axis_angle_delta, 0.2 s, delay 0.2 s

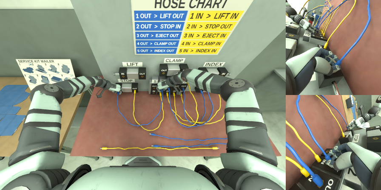R 617 -142 931, 34 -12 -93, 1 99 -12, 7, tips 15 28 105, 24 48 105, 5 48 105, -9 36 47. L 614 195 899, 29 0 -96, -3 100 0, 7, tips 13 -29 105, 22 -48 105, 3 -49 106, -9 -36 46. Base. Head 0 54. Camera 125 1 1548, 58 0 -81, 0 -100 0

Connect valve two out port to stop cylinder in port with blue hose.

right position: 0.7 0.0 0.0; rotation: 0.18 -0.97 0.18 0.8; gripper: 0.0; thumb: 0.1 2.8 -1.3; index: -0.6 -1.4 -0.6; middle: -0.1 -1.1 -0.6; ring: 0.0 0.0 0.0
left position: 0.7 0.1 0.0; rotation: 0.06 -0.98 0.21 0.7; gripper: 0.0; thumb: 0.2 -3.0 -1.5; index: -0.6 1.7 -0.8; middle: 0.2 1.7 -0.9; ring: 0.0 0.0 0.0
base: 0.0 0.0 0.0
